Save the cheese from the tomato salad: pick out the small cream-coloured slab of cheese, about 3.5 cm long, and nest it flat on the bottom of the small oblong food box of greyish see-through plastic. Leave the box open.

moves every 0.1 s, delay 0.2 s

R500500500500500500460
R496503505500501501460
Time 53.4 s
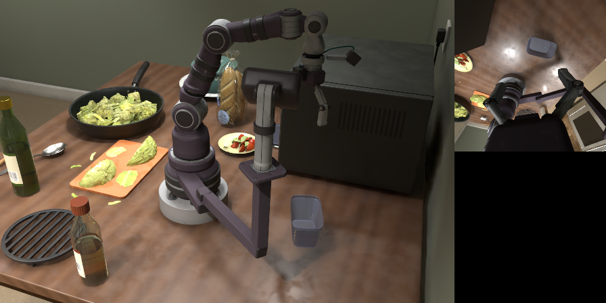C531 R542611471500600500542500409092e497573483

R491507514500501501460
R482513526500503502500
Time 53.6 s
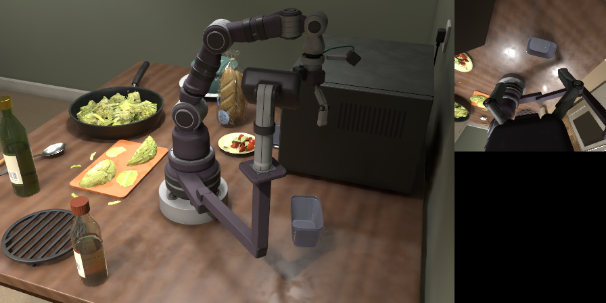C531 R542611471500600500542500409091e497573483

R475518538499504504460
R469522546499505505461
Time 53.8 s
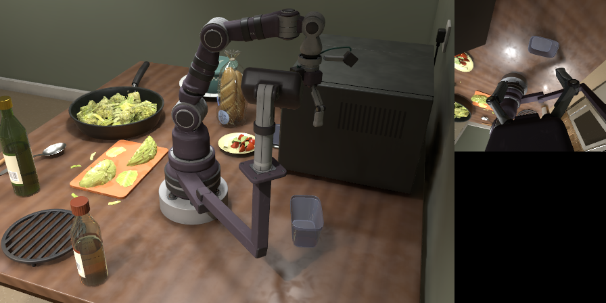C531 R540613475499600500541500409079e494572485

R466524550499506506500
R464524550499507507500
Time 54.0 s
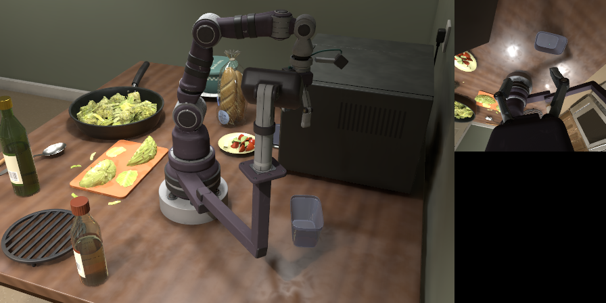C531 R536615480497600499539500408065e491571487

R463524550499508507500
R464525550499508507500
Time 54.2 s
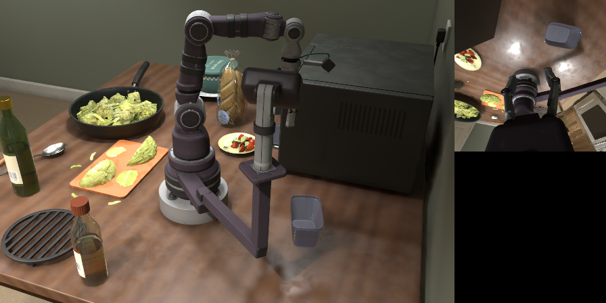C531 R529621491493600498534501406042e485570488

R464526550498508507500
R465526551498508508500
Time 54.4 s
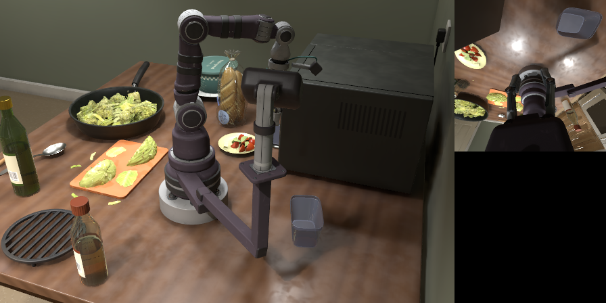C531 R523625500489599497530501405040e482570489

R466526552498508508500
R469527553498508508500
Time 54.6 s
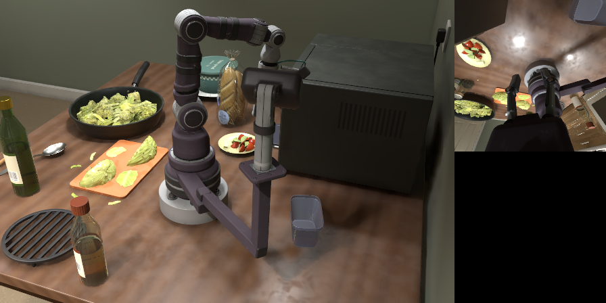C531 R517629508485599496525500403040e483570490

R471527554498509508500
R476528555498509508500
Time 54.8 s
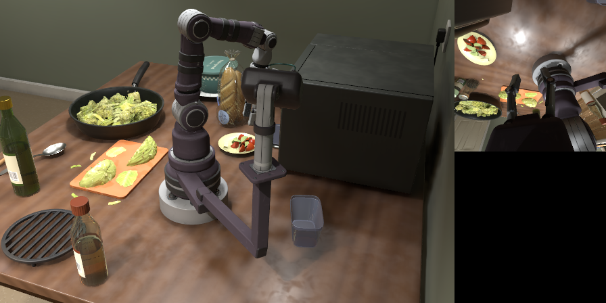C531 R512634517481598495521499402040e486570492

R480529556498508507500
R485531557498507507500
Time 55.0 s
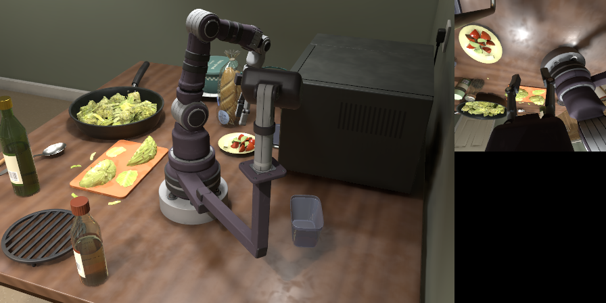C531 R508639526476597494516498401040e491572497

R489533557499507506500
R493536553499507506500
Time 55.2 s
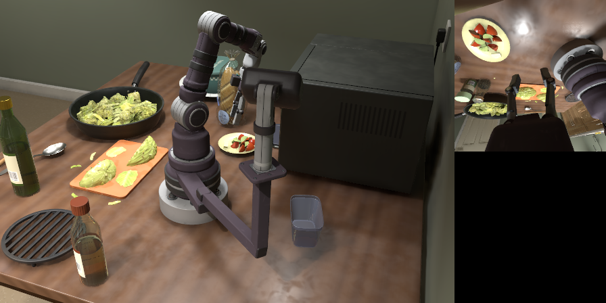C531 R505644536472596493512497401040e497576503

R496540548499507505500
R498541538499505504500
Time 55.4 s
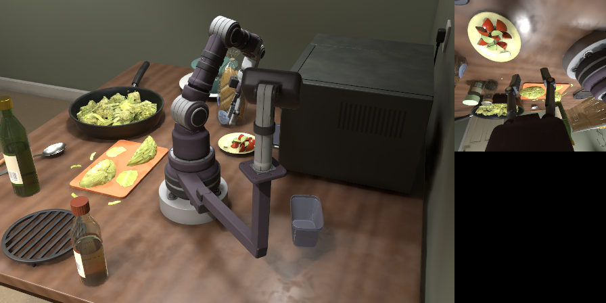C531 R503649545468595493508496400040e501581510

R499539528
R500532518500502501500
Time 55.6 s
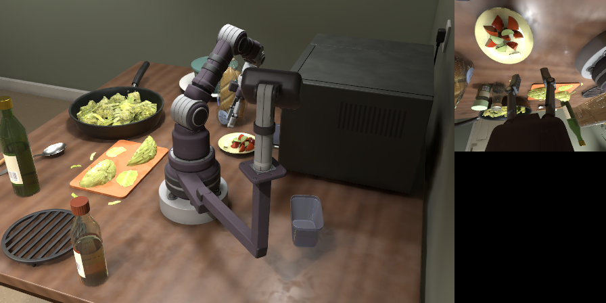C531 R503655551466594493506495400040e503585514

R501524511
R501515505
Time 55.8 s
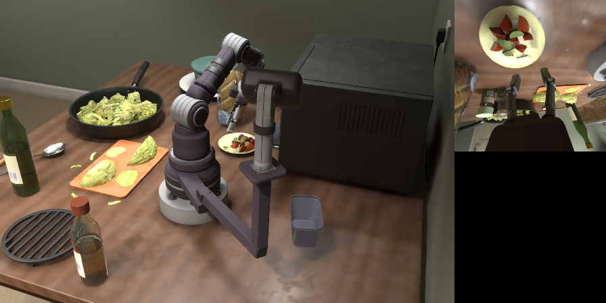C531 R503661555465593493505494400040e505591519

R501508503
hold
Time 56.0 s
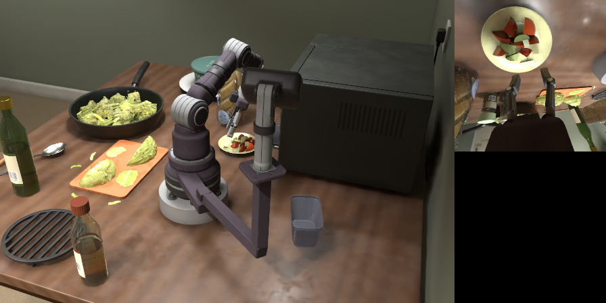C531 R503666557464593493504494400040e506596522

hold
R500501500
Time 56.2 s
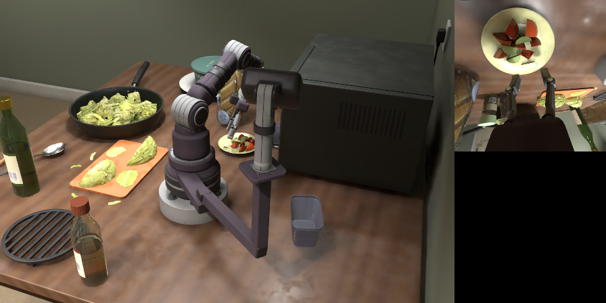C531 R503666557464593493504494400040e506597522

hold
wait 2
R497506500
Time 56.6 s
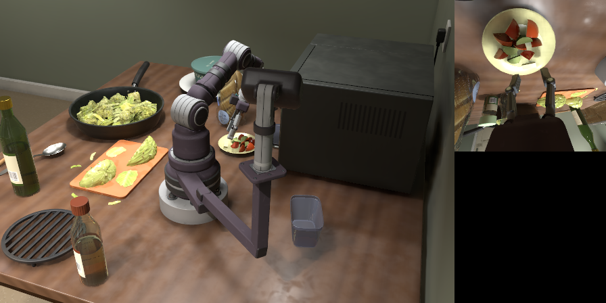C531 R503667557464593494504494400040e506597522

R495513500500501500500
R493518500
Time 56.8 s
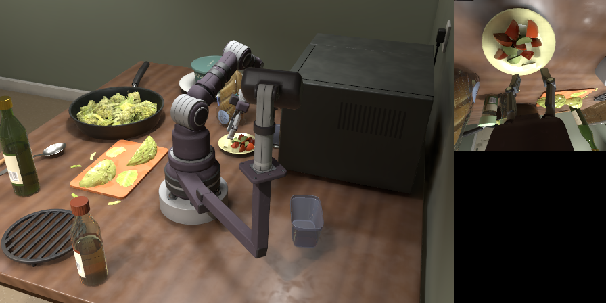C531 R503667557464593494504494400040e506597522

R493518500
R494515501
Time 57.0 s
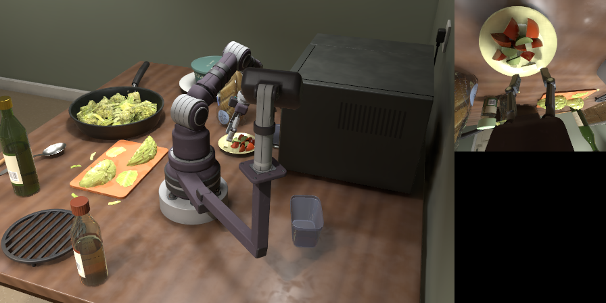C531 R502670557464593494503494400040e506598523

R496511500
R498506500
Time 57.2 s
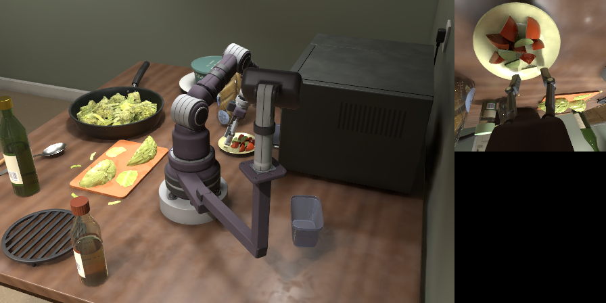C531 R501673557464593494503494400040e506600524

hold
R500501500
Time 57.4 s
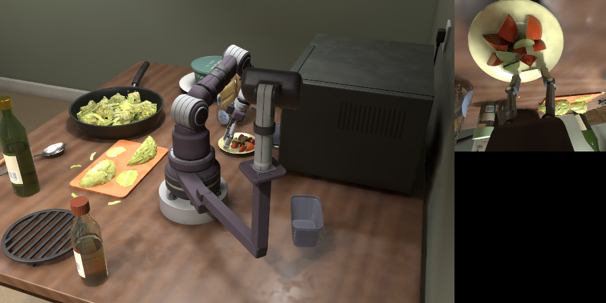C531 R500674557464593494503494400040e506601524

hold
hold
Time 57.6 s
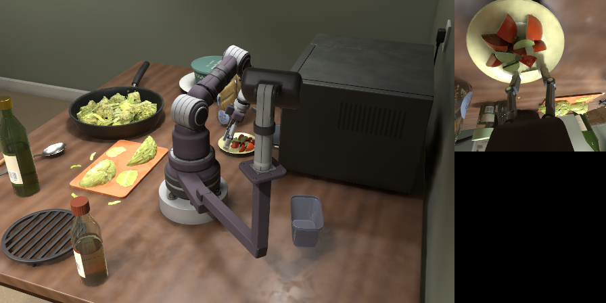C531 R500675557464593494503494400040e506601524

R500502500
R500503500
R500503500
hold
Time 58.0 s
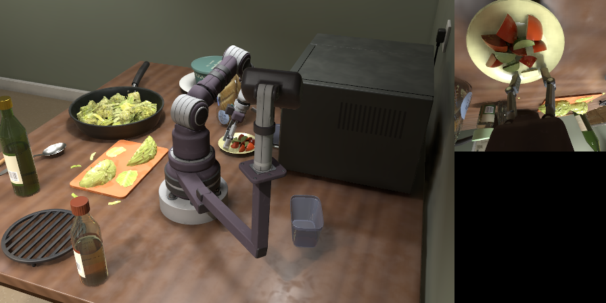C531 R500675557464593494503494400040e506601524

hold
R500502500500500500490
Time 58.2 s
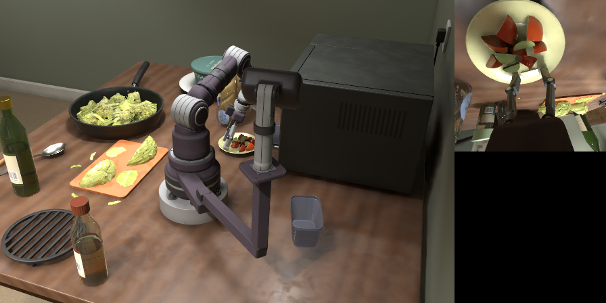C531 R500675557464593494503494400040e506601524

R500502500500500500490
R500502500500500500490
hold
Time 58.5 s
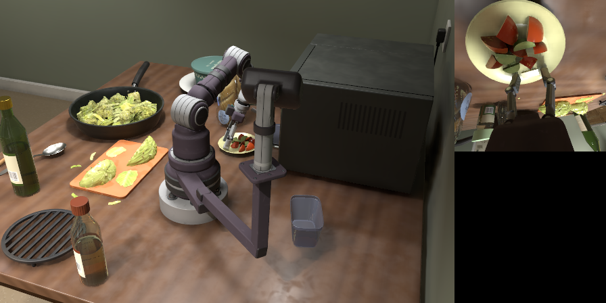C531 R500675557464593494503494400040e506601524

R499502500500500500491
R499502499500500500492
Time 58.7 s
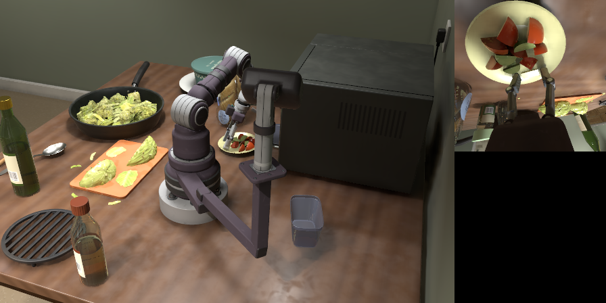C531 R500675557464593494503494400033e506601524

hold
hold
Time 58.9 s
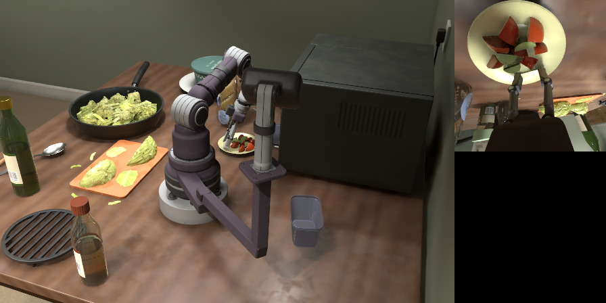C531 R500675557464593494503495400031e506601524

R499500500500500500504
R499495499
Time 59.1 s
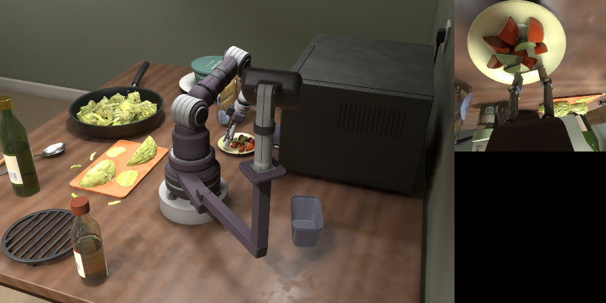C531 R500675557464593494503495400031e506601524

R499487497
R500476494
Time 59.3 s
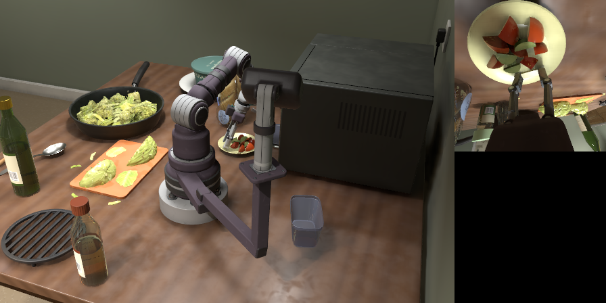C531 R500675557464593494503495400031e506601524

R501469490
R502470488
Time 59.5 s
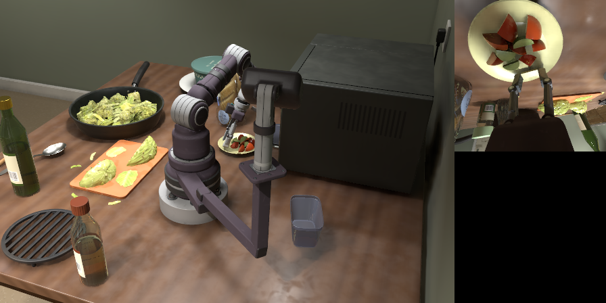C531 R500671556464593494503495400031e506598523

R502475487
R501485491
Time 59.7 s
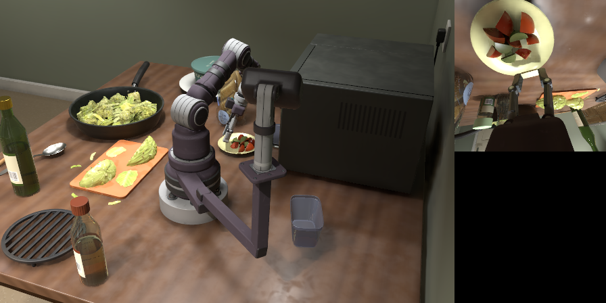C531 R500666555464593495503495400031e506593520

hold
hold
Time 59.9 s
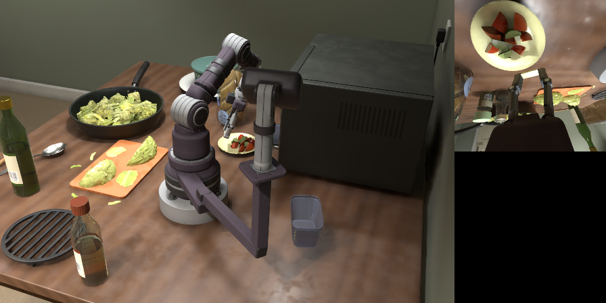C531 R501662553464593494503495400031e505591518

hold
hold
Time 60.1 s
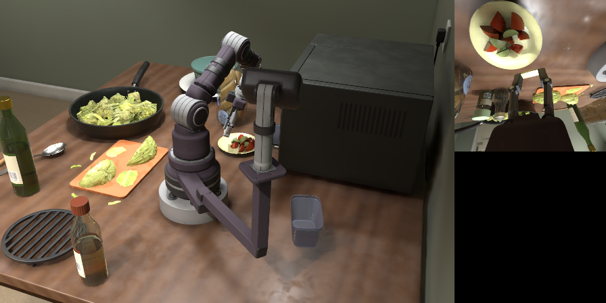C531 R501662552464593494503495400031e505590518

R499493490
R498487479500500499500
R500481463500501497500
